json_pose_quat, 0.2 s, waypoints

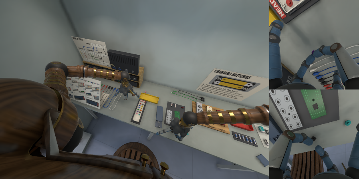R 397 -215 37, 0 0 -100, -87 -50 0, 16, tips 0 -18 162, 146 0 157, 0 18 163, -146 0 158. L 568 280 63, 1 0 -100, -96 -26 -1, 1, tips 0 10 163, 121 0 175, 0 -10 163, -125 0 173. Base. Head 20 52. Camera 107 26 837, 58 21 -79, 34 -94 0
{"right": {"position": [0.397, -0.215, 0.037], "rotation": [0.002, 0.865, -0.501, 0.001], "gripper": 0.016, "thumb": [0.000, -0.018, 0.162], "index": [0.146, 0.000, 0.157], "middle": [0.000, 0.018, 0.163], "ring": [-0.146, 0.000, 0.158]}, "left": {"position": [0.568, 0.280, 0.063], "rotation": [0.003, -0.795, 0.606, -0.001], "gripper": 0.001, "thumb": [0.000, 0.010, 0.163], "index": [0.121, 0.000, 0.175], "middle": [0.000, -0.010, 0.163], "ring": [-0.125, 0.000, 0.173]}, "base": [0.000, 0.000, 0.000], "head": [0.349, 0.900]}

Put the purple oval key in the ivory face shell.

{"right": {"position": [0.397, -0.215, 0.038], "index": [0.145, 0.000, 0.158], "ring": [-0.145, 0.000, 0.158]}, "left": {"position": [0.516, 0.201, 0.061], "rotation": [-0.001, -0.782, 0.623, 0.002], "gripper": 0.000, "thumb": [0.000, 0.008, 0.161], "index": [0.121, 0.000, 0.174], "middle": [0.000, -0.006, 0.160], "ring": [-0.131, 0.000, 0.169]}, "head": [0.347, 0.900]}
